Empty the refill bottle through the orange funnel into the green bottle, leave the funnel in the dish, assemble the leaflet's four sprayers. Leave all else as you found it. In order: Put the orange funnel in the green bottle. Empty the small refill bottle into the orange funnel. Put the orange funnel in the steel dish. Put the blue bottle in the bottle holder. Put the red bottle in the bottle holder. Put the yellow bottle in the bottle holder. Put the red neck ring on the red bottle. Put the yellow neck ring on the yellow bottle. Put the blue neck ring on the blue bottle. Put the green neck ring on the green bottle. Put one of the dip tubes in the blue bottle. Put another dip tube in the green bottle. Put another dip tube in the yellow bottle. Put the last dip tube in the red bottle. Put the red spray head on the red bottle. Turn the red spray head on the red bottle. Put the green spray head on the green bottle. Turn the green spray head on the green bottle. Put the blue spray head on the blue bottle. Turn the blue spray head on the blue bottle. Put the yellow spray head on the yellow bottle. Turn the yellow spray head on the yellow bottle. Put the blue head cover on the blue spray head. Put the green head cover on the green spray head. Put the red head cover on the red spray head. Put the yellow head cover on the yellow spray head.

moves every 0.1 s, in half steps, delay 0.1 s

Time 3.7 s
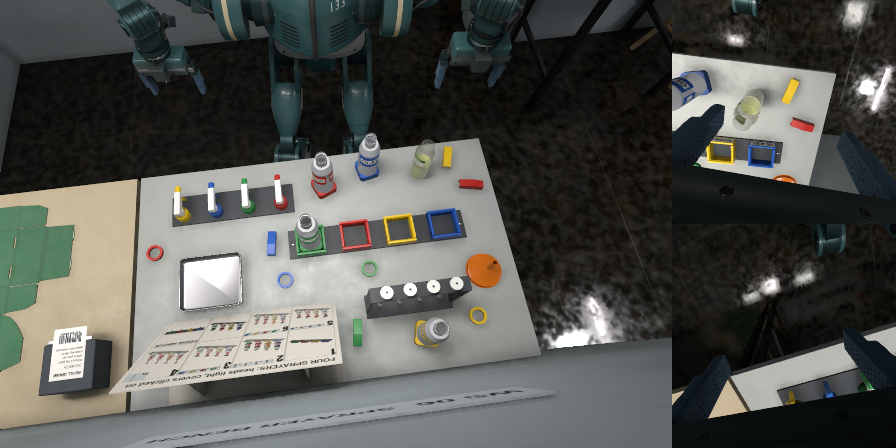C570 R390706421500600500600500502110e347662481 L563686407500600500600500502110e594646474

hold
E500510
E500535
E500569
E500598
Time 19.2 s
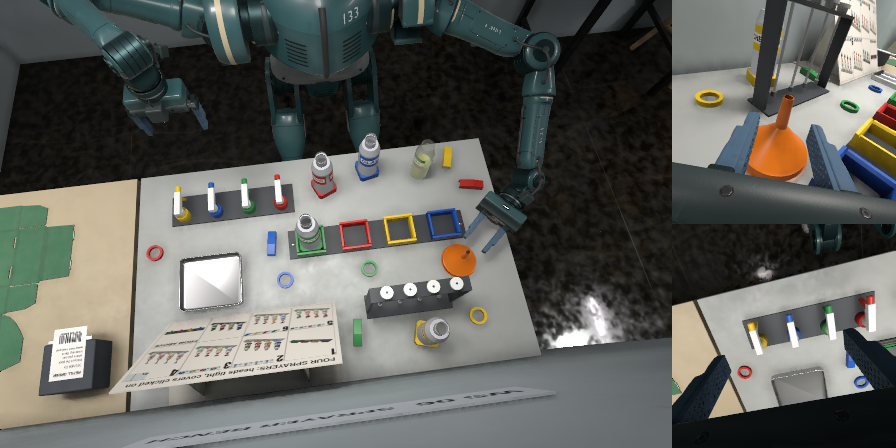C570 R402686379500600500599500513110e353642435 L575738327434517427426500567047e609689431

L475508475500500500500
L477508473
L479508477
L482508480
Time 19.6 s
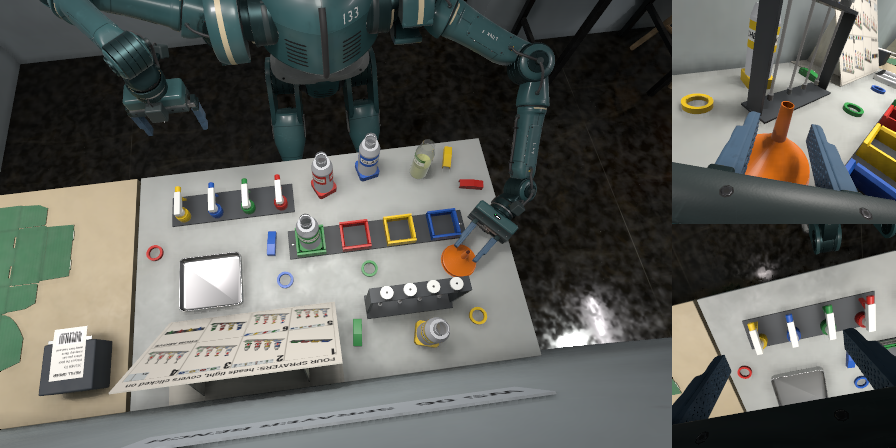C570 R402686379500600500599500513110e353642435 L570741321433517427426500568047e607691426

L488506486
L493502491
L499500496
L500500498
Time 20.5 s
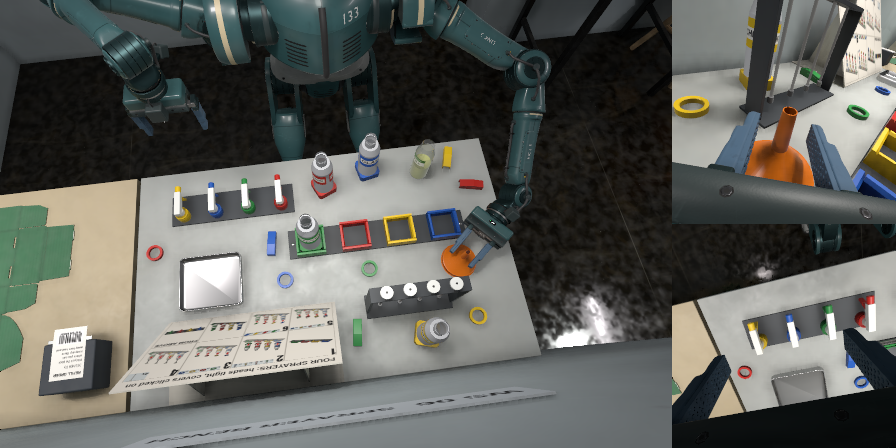C570 R402686379500600500599500513110e353642435 L568742319434517427426500567044e605693423

L500500500500500500495
L500500500500500500495
L500500500500500500495
L500500500500500500495
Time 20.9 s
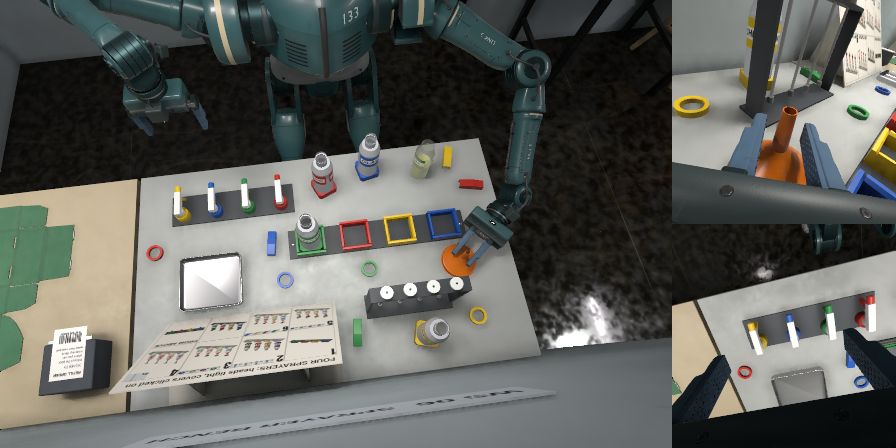C570 R402686379500600500599500513110e353642435 L568742319434517427426500567034e605693423

L500500500500500500495
L500500500500500500495
L500500500500500500495
L500500500500500500495
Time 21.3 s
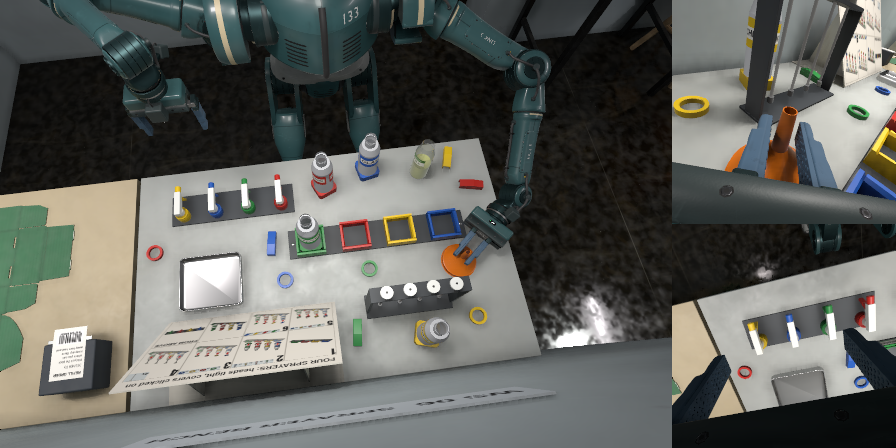C570 R402686379500600500599500513110e353642435 L568742319434517427426500567024e605693423

L500500500500500500495
L500500500500500500495
L500500500500500500495
L500500500500500500495
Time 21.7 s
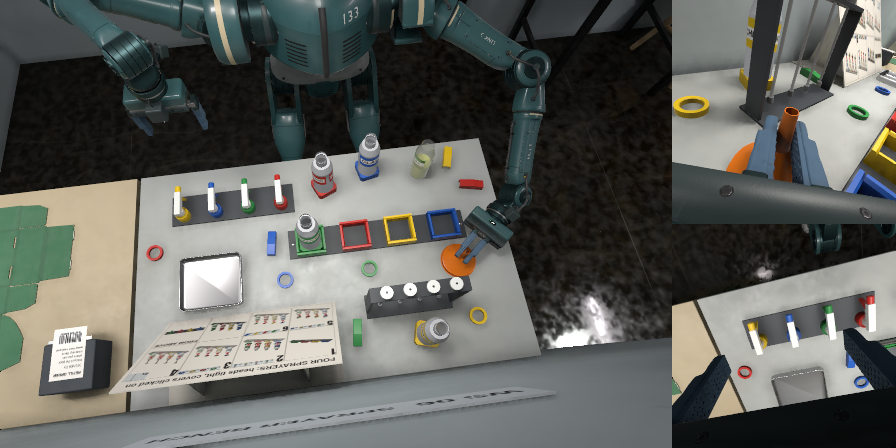C570 R402686379500600500599500513110e353642435 L568742319434517427426500567015e605693423

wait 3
L500496500
L500490502
L499480504
L501472506
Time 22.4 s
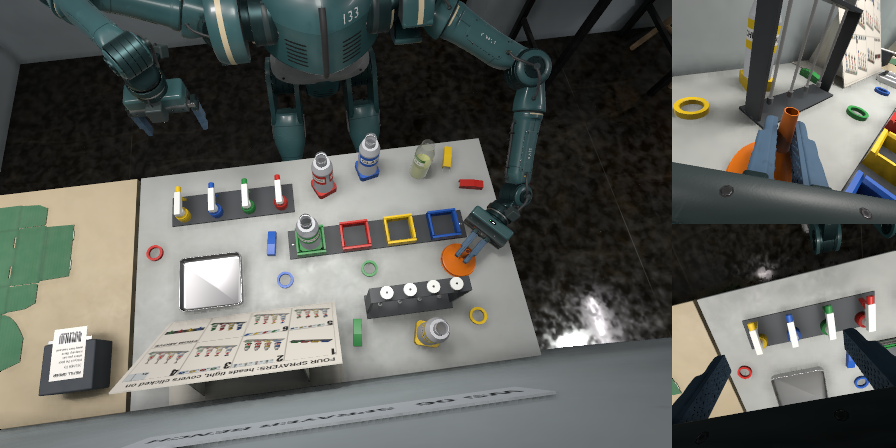C570 R402687379500600500599500513110e353642435 L568741319434517427426500567014e605692423

L501464508e511472511
L501456508
L501450508
L499452510504502502500
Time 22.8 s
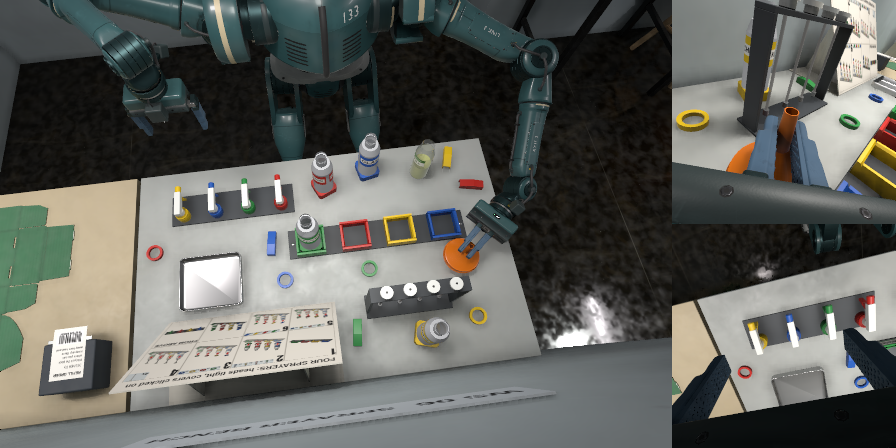C570 R402686379500600500599500513110e353642435 L568733320434517427426500567014e607687426

L495454509507502507500
L491460509511500511500
L487464508514500514500
L483468510516502518500
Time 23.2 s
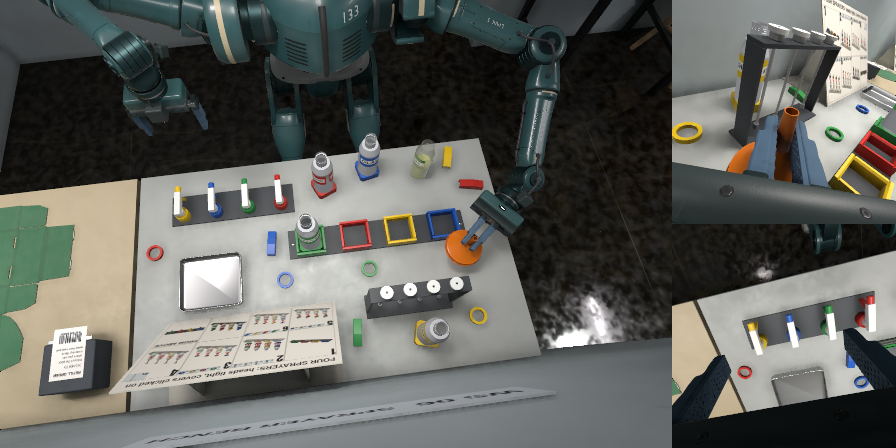C570 R402687379500600500599500513110e353642435 L567724322433518428426493567014e610682429

L479472507520502521500
L477476505523502523500
L473478505523502523500
L473478505523502525500
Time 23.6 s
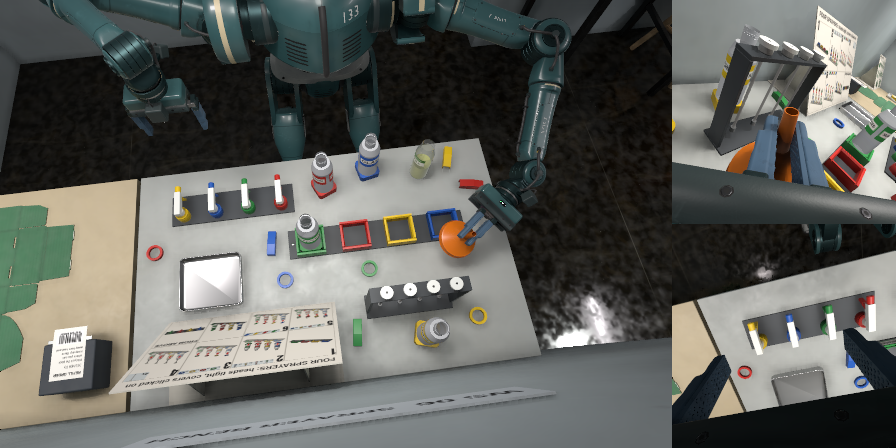C570 R402686379500600500599500513110e353642435 L563717324429518432430473566014e610678430

L473476505525502525500
L471474504525502525500
L471476506523502523500
L473478507523502525500e499482492
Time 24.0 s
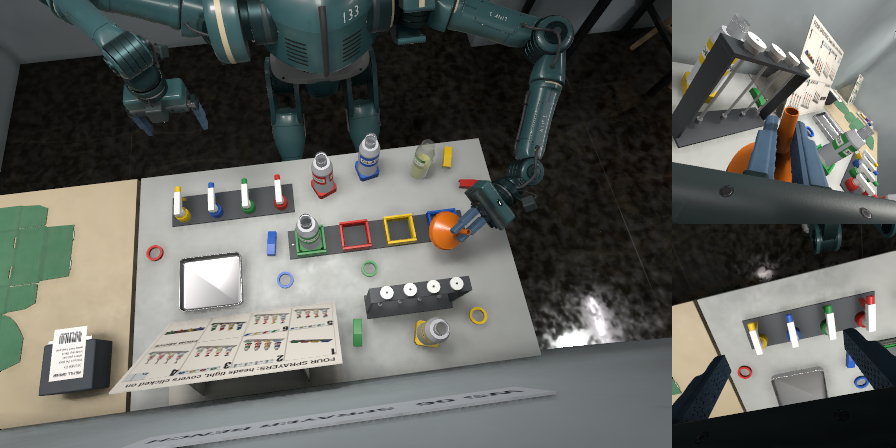C570 R402686379500600500599500513110e353642435 L557712325425516436438449560014e610676429

L473476505523502525500
L475476503523502525500
L475478505523502523500
L475478505523502523500
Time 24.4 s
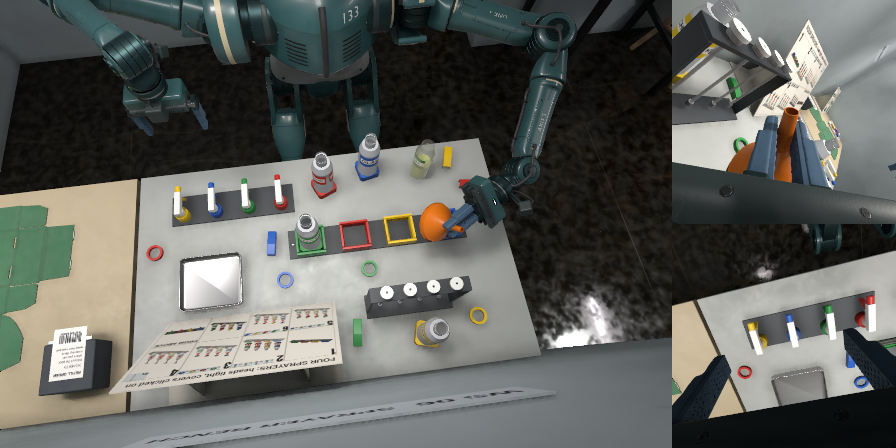C570 R402686379500600500599500513110e353642435 L551708326422513439450430550014e610673427

L473476505525502525500
L473476505525502525500
L473474505523502525500
L473474505523502523500
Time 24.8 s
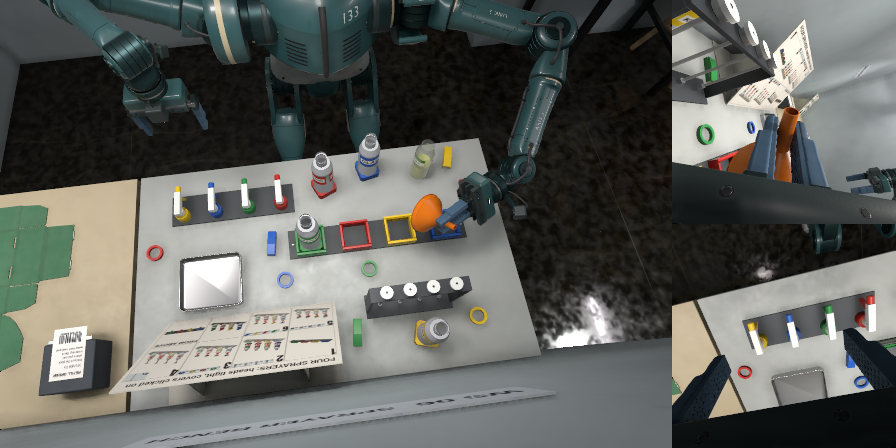C570 R402686379500600500599500513110e353642435 L546703327419509442465414536014e609671426

L473476505523502523500
L471480506525502523500
L471484506525502523500
L469488506525504521500
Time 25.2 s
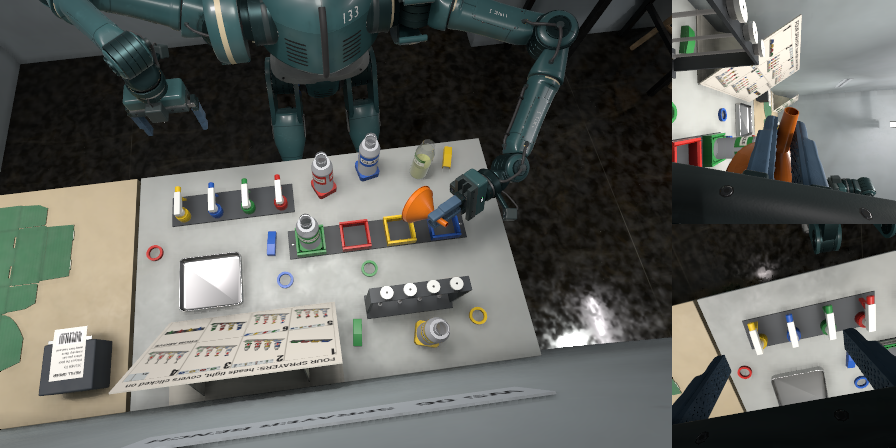C570 R402687379500600500599500513110e353642435 L540698328417505445481404520014e609670425

L465492504528504520500
L463496503528506518500
L461496505528506518500e489486478
L461498505528506518500
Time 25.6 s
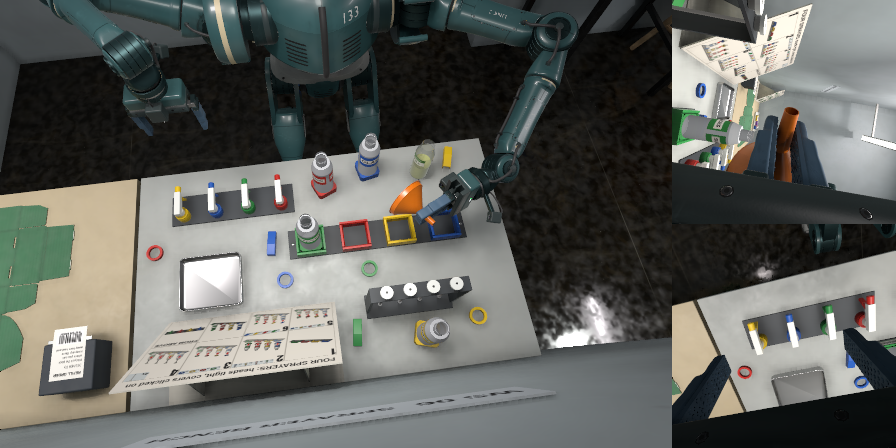C570 R402686379500600500599500513110e353642435 L533696329415503448496400501014e607669423

L459498505530506516500
L459500503530506516500
L458498501528506516500
L460500501528506518500
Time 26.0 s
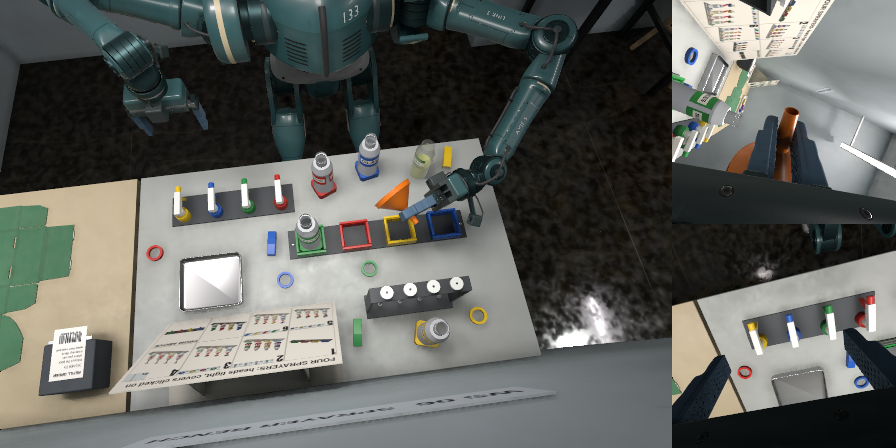C570 R402687379500600500599500513110e353642435 L524695330412503453508403479014e605666418

L459500503528506518500
L459500503530506518500
L459500503530508516500
L459502503528508516500e479492473
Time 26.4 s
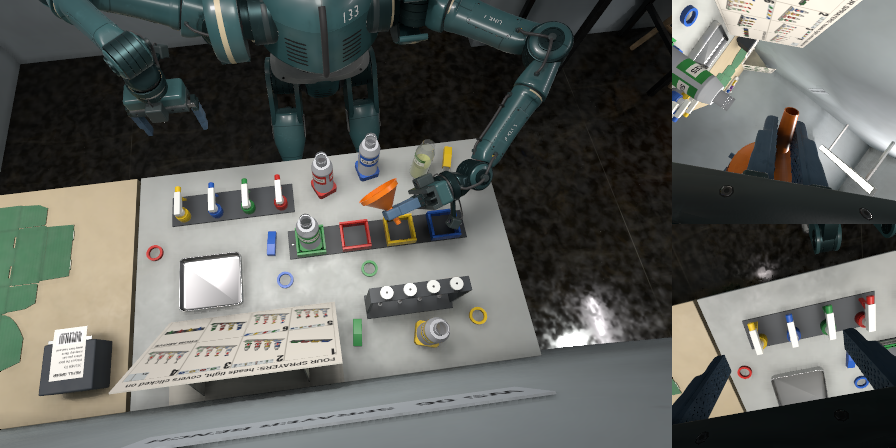C570 R402686379500600500599500513110e353642435 L515695330410501457519411458014e602666413

L459500505528506516500
L459500505528506518500
L459498503530506518500
L459500503530506516500
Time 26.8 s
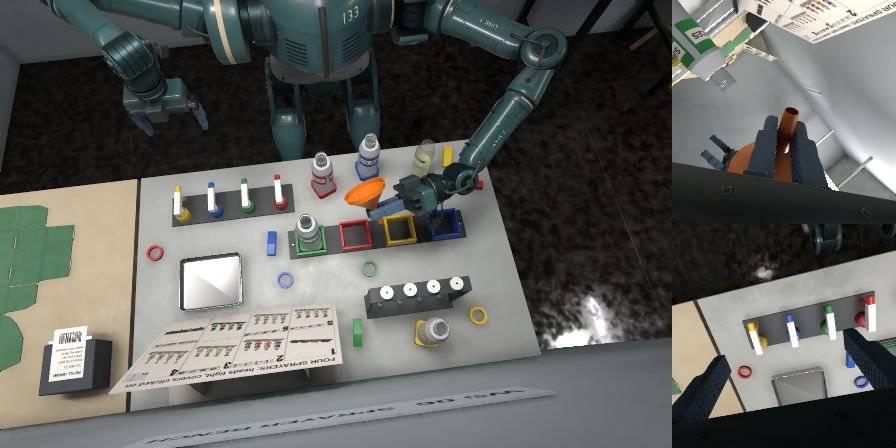C570 R402686379500600500599500513110e353642435 L506695331408499462526425440014e598665408

L459500503528506516500
L459500505528506518500
L459500503528506518500
L460500501530506516500e475502475
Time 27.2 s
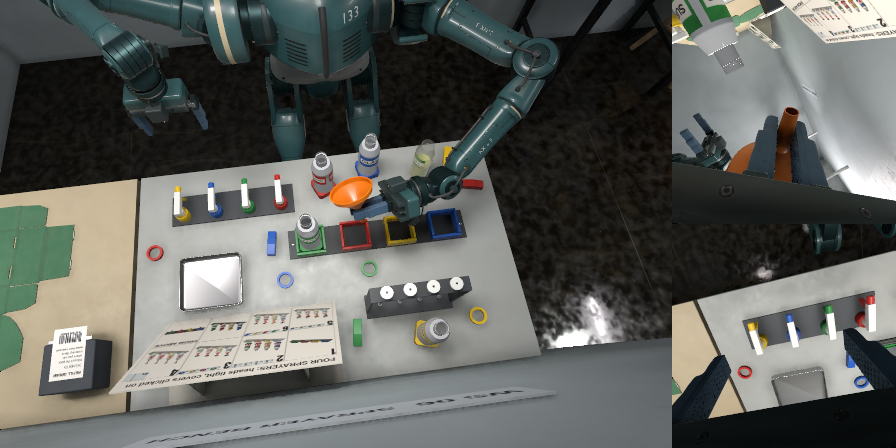C570 R402686379500600500599500513110e353642435 L498695332406495465531443424014e593666403

L462500501530508516500
L461502503528508518500
L461502503528506518500
L459498503528506516500
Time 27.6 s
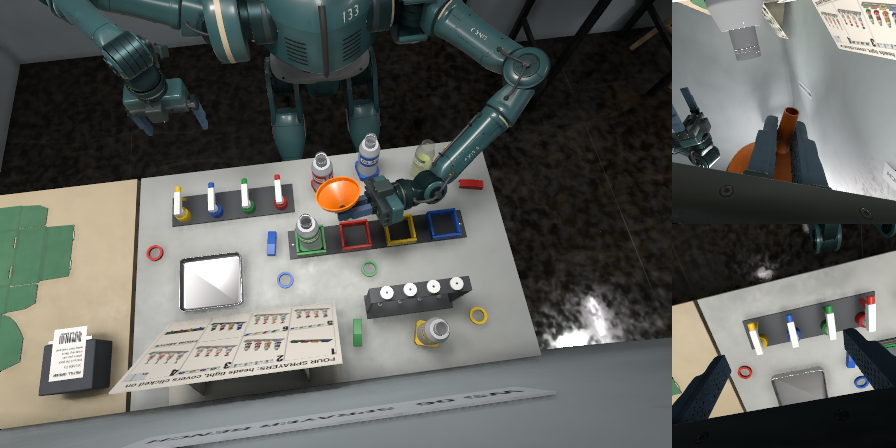C570 R402687379500600500599500513110e353642435 L489696332405490469533465412014e588668398

L459496503528506516500
L462498501526506515500e474506481
L466504500523504513500
L466506500517504510500
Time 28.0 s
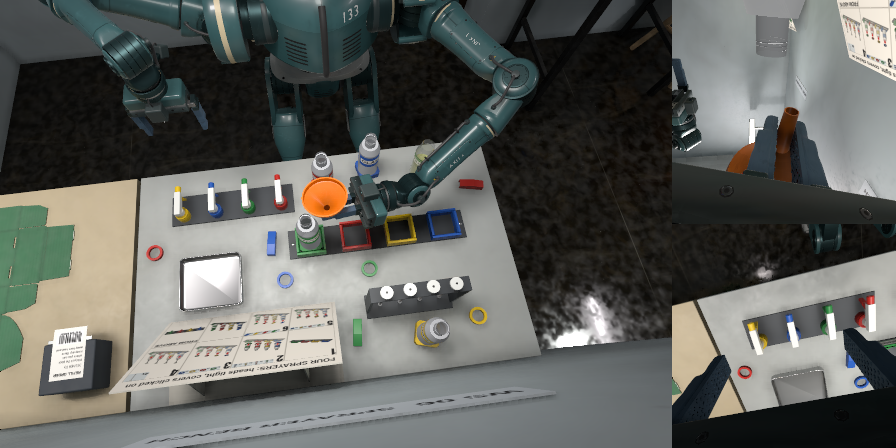C570 R402687379500600500599500513110e353642435 L481695333406485470531488406014e583670394

L468510500511502506500
L470510500508502503500
L472514498506500503500
L476514497
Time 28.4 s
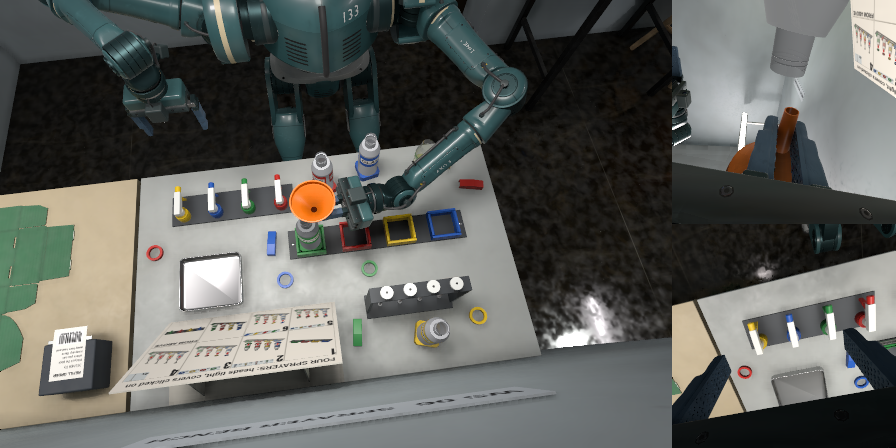C570 R402686379500600500599500513110e353642435 L474697333406483471530499404014e579673390

L480512497
L486510498
L490508499
L494506499
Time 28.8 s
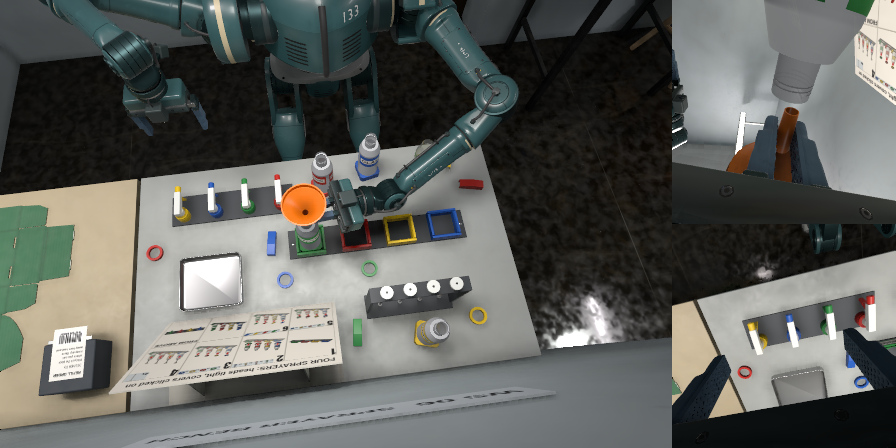C570 R402686379500600500599500513110e353642435 L469699332406483471530500405014e575676389

hold
hold
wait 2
L500500502
L499504504
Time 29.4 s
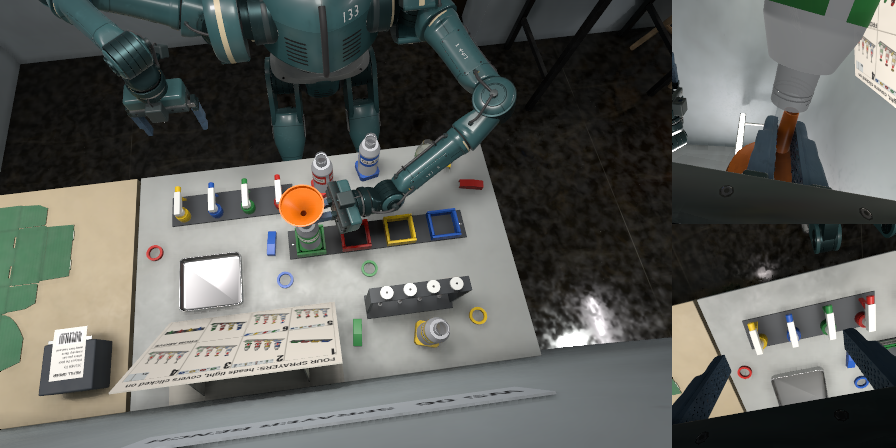C570 R402686379500600500599500513110e353642435 L469700332406483470530500405014e575677388

L499506506
L499508504
L500508502
L500510500
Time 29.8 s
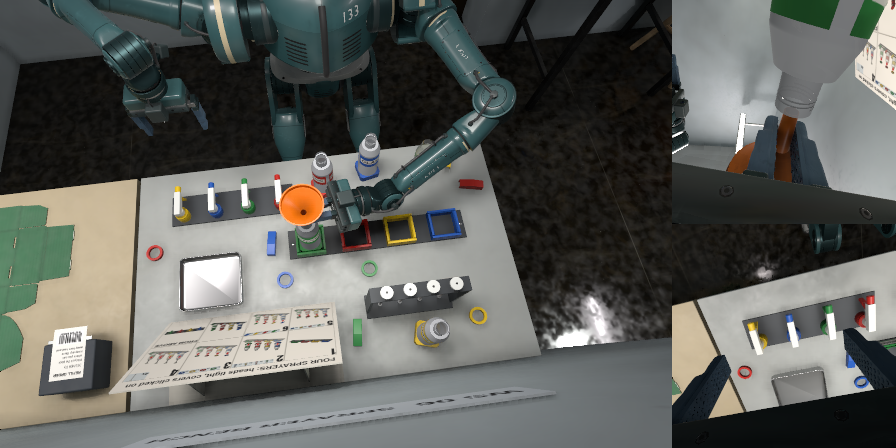C570 R402686379500600500599500513110e353642435 L469701333406483470530500405014e575678389

L498510500
L498510500e496498498
L500510500
L500508500
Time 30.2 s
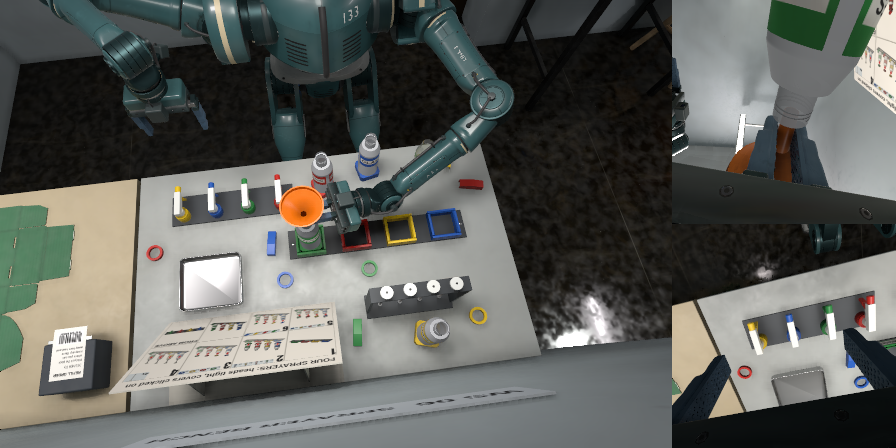C570 R402687379500600500599500513110e353642435 L468704333406483470530500405014e574678388

L500506500
hold
hold
hold
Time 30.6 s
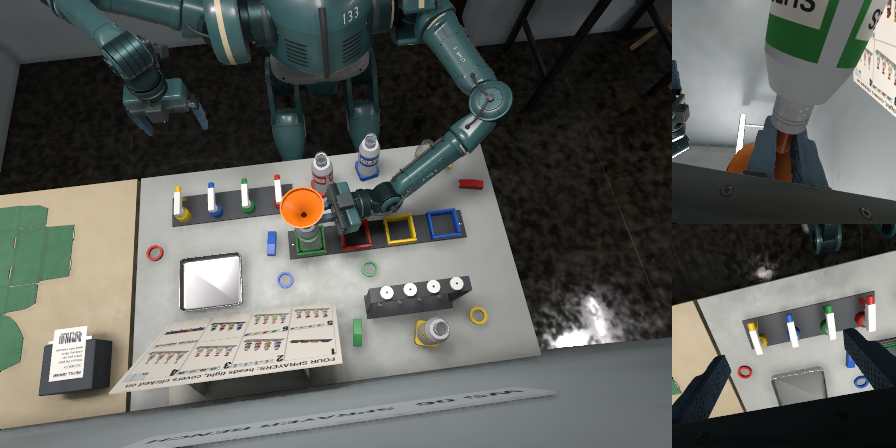C570 R402686379500600500599500513110e353642435 L468705333406483470530500405014e574679388

L500500502500500500514
L500500502500500500505
L500500500
hold
L500500500500500500506
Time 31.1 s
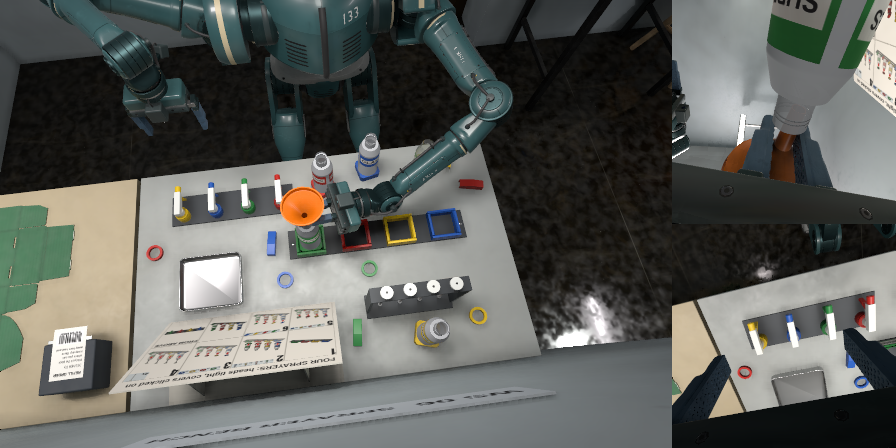C570 R402686379500600500599500513110e353642435 L468705333406483470530500405019e574679388

hold
hold
hold
L500500500500500500506
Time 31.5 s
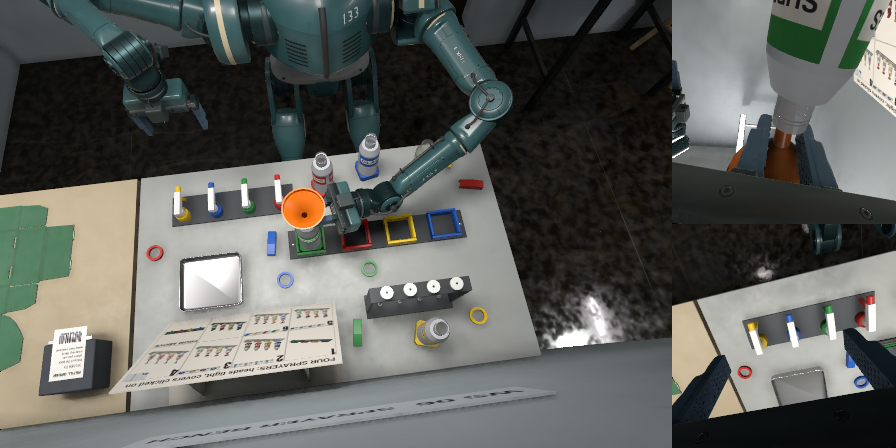C570 R402686379500600500599500513110e353642435 L468705333406483470530500405025e574679388

hold
hold
hold
L500500500500500500507
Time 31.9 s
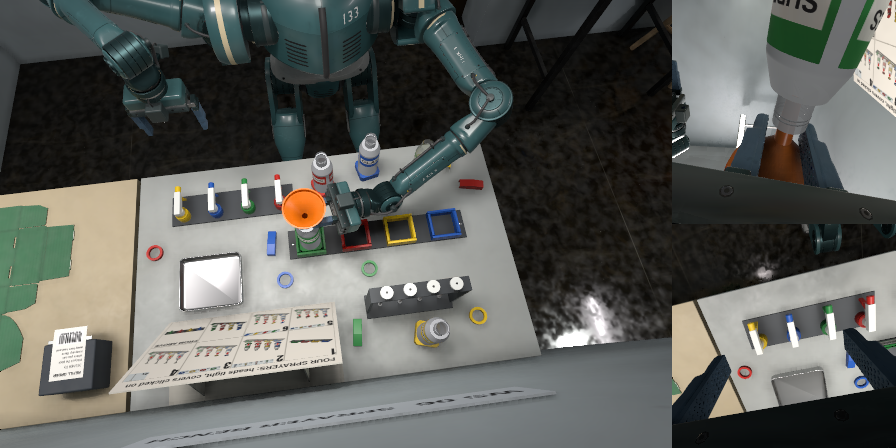C570 R402686379500600500599500513110e353642435 L468705333406483470530500405031e574679388

hold
hold
hold
L500502500500500500506
hold
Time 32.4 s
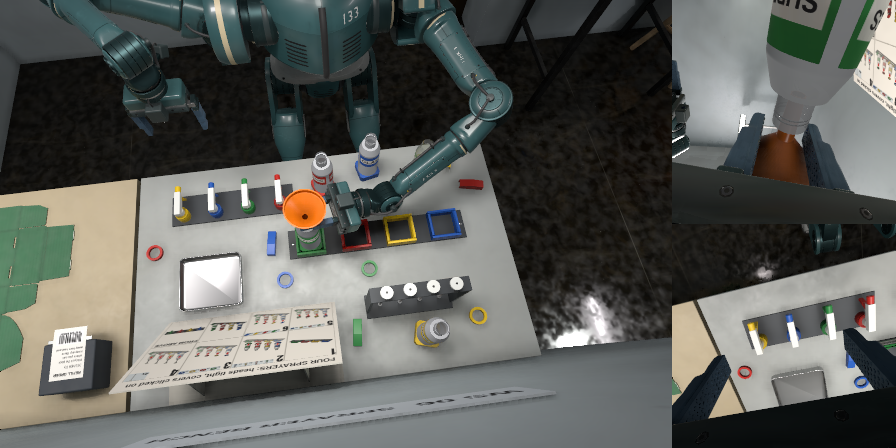C570 R402686379500600500599500513110e353642435 L468705333406483470530500405038e574679388

L500504500500500500506
L500506500
L500508500500500500507
L500508500
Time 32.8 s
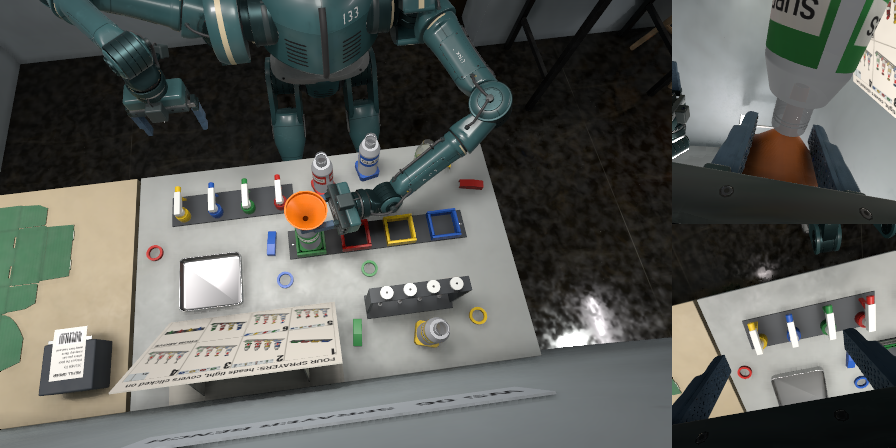C570 R402686379500600500599500513110e353642435 L468706333406483470530500405050e574680388

L500508500500500500509
L500508500
L500506500500500500510
L500504500
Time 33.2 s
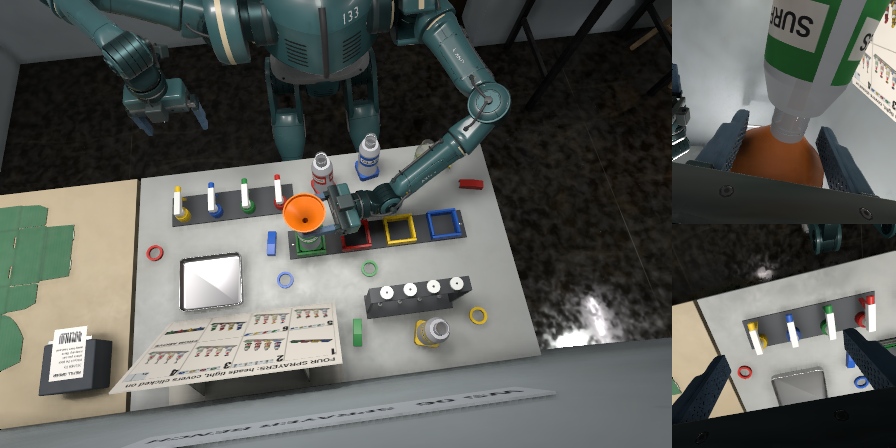C570 R402686379500600500599500513110e353642435 L468707333406483470530500405066e574681388

L500502500500500500511
hold
hold
hold
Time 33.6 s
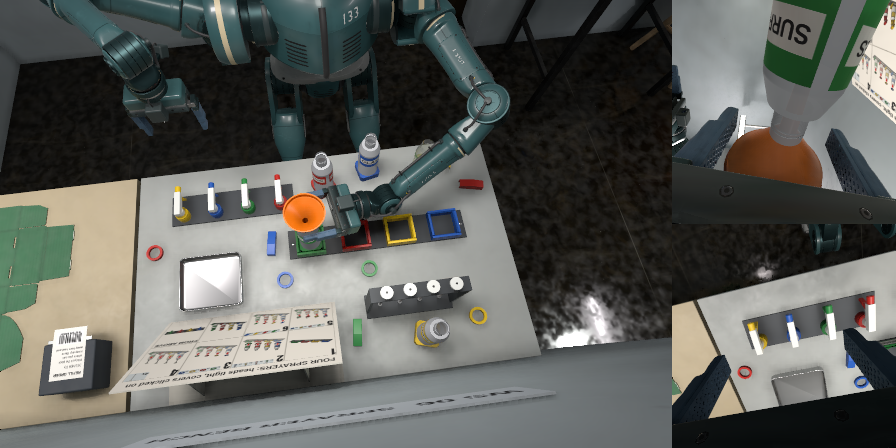C570 R402686379500600500599500513110e353642435 L468708333406483470530500405086e573681388

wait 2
L504500501
L510500503
L518500504
L525498507
L533498510
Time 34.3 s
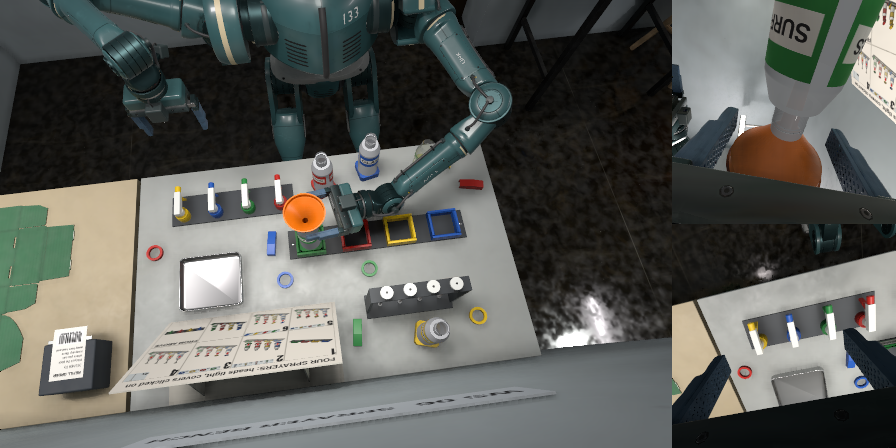C570 R402687379500600500599500513110e353642435 L470708334406483470530500405086e575681389

L541496513
L549496514498500500500e534480520
L554494517496500498500
L556490519493498495500
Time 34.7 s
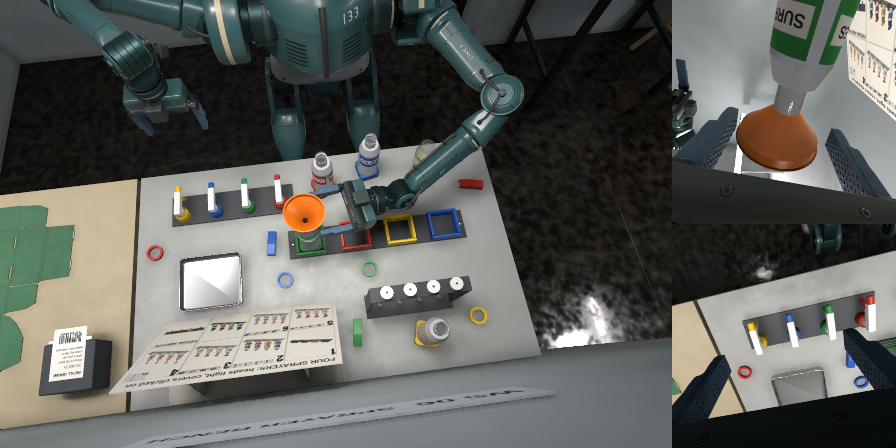C570 R402686379500600500599500513110e353642435 L479707336406483470530500405086e581678393

L556486519489496493500
L554480517485494490500
L554474517481494488500
L556470517476492485500e542464546
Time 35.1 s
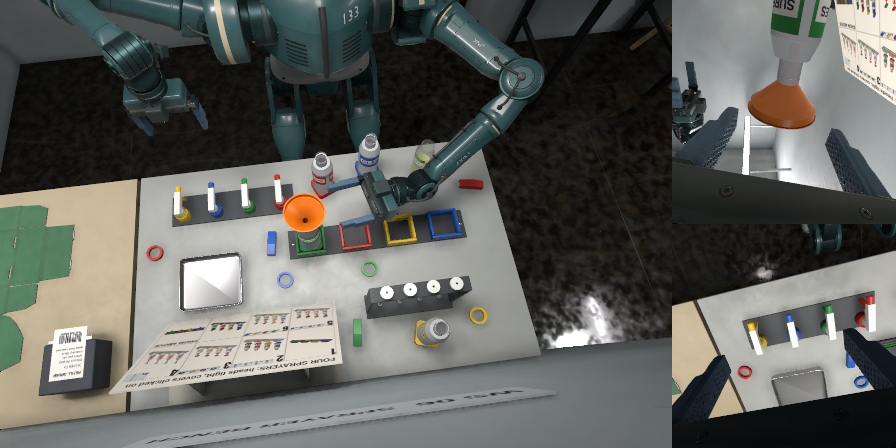C570 R402687379500600500599500513110e353642435 L491704340406485469533491406086e591674400

L558470516474490483500
L556468515472490482500
L555468515472490482500
L553470515472490482500
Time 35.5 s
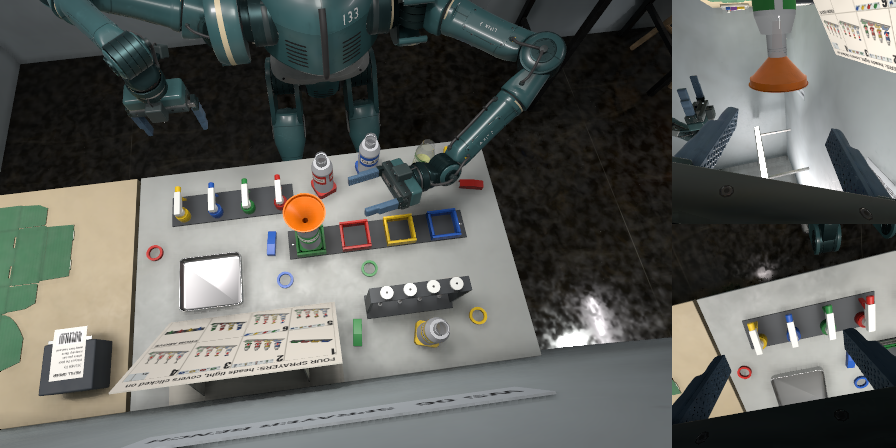C570 R402686379500600500599500513110e353643435 L503698344407491464537470412086e600667411

L551472515472492482500
L548476516472492480500e529496556
L544480516472492480500
L540488517472494482500
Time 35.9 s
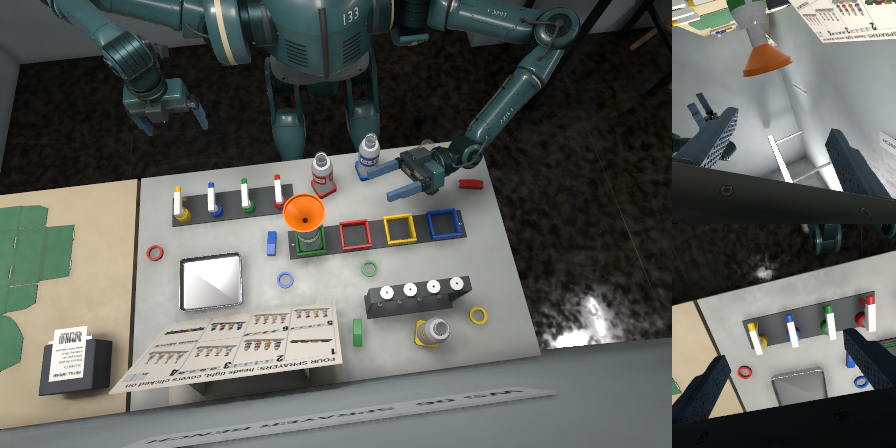C570 R402686379500600500599500513110e353642435 L514692347409495460537447423086e607665423

L536494517472496482500
L530498516472498482500
L528502516470498482500
L526506515470498482500e512516534
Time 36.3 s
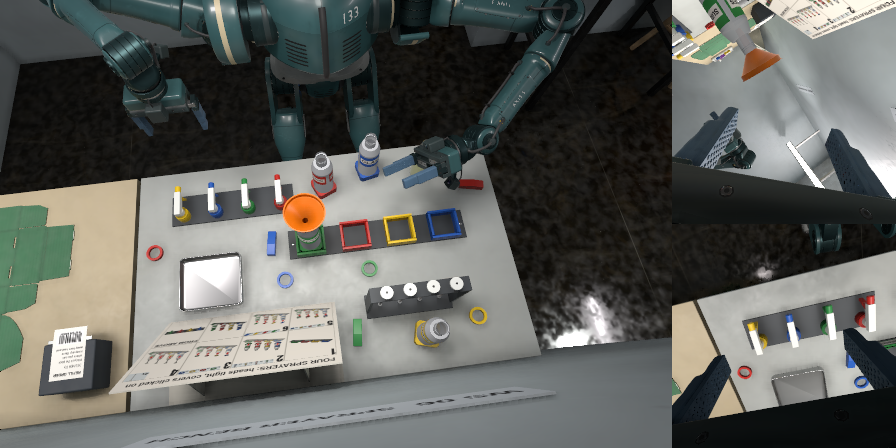C570 R402687379500600500599500513110e353642435 L522690351410499457531428438086e611665433

L526506515472498482500
L524506517472498482500
L524508517470500480500
L526508517470500480500
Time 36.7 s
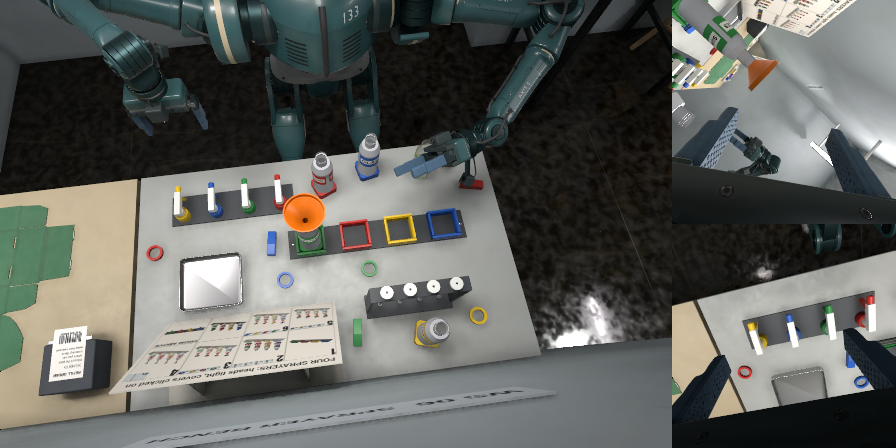C570 R402687379500600500599500513110e353642435 L527691354411501455521413455086e613668440

L526508517470498482500
L524508517472498482500
L524508515472498482500
L526508515470498482500
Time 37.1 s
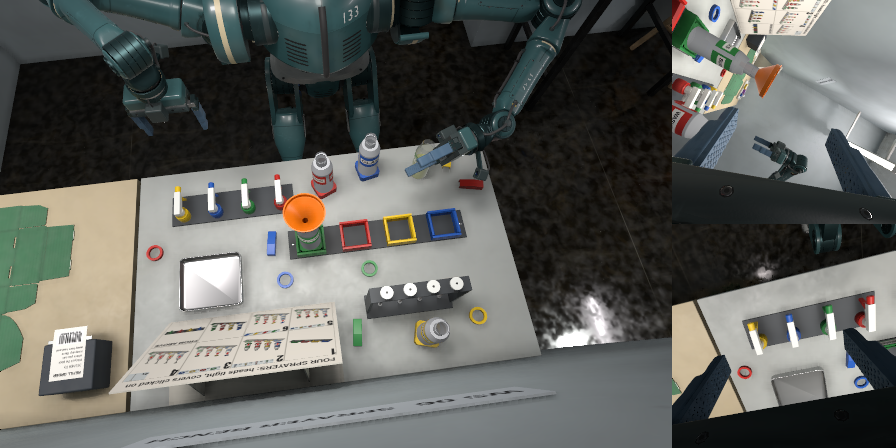C570 R402686379500600500599500513110e353642435 L533693358411504454508403476086e615670447

L526508515470498482500
L526506515472498482500
L526506517472498480500
L526508517470498480500
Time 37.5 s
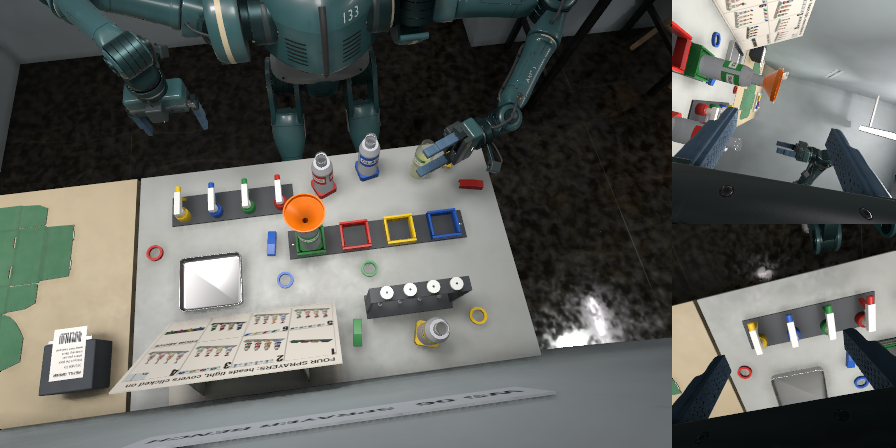C570 R402686379500600500599500513110e353642435 L538695361413506451495400497086e615672454

L526508515470500482500
L526506515472500482500
L526506515472498482500
L524506515470498482500
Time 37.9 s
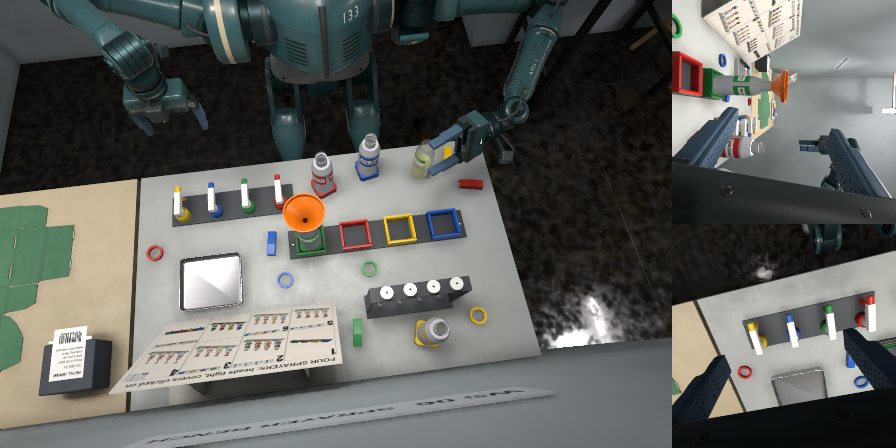C570 R402687379500600500599500513110e353642435 L544696365414507449481403518086e615674461

L524508515470498482500
L524510517472498480500
L523510521472500480500
L521512523472500480500
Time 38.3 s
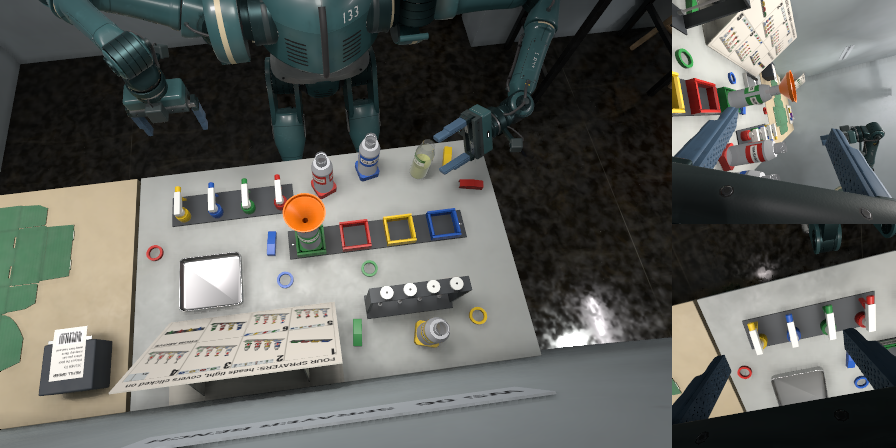C570 R402687379500600500599500513110e353642435 L549698368416507446468413538086e614676468

L519516525472500480500e491516537
L515520528473500478500
L512520530473500478500
L512522532475500479500
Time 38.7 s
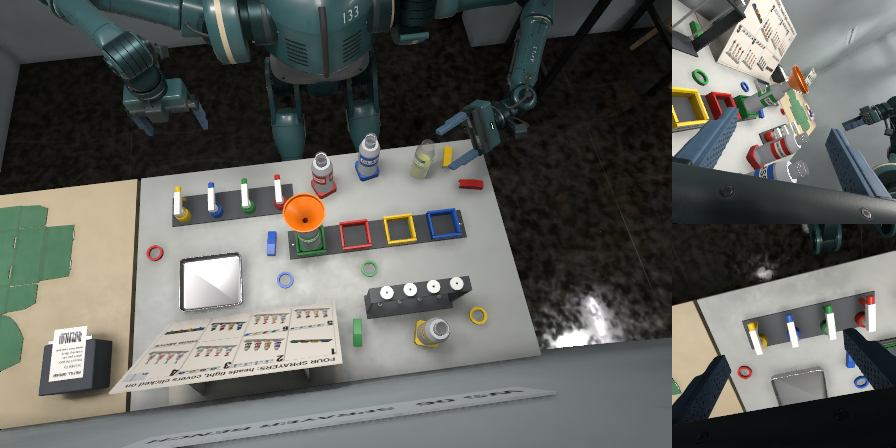C570 R402687379500600500599500513110e353642435 L553701373417509444456429555086e613678476

L512522532475500479500
L512522532473502478500
L510522532473502478504
L510522532475500479500
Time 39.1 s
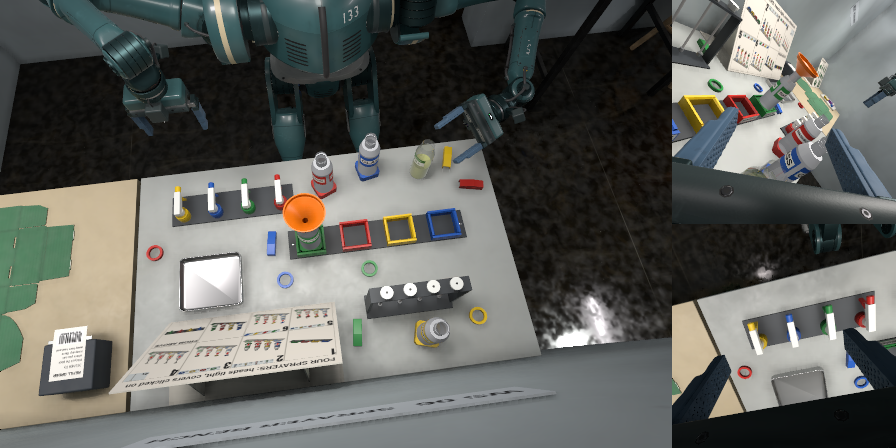C570 R402686379500600500599500513110e353642435 L556706380419511442446449567086e610681484

L510524532475500479500
L508530529475500479500e479524536
L507536527475500479500
L503540525475500479500
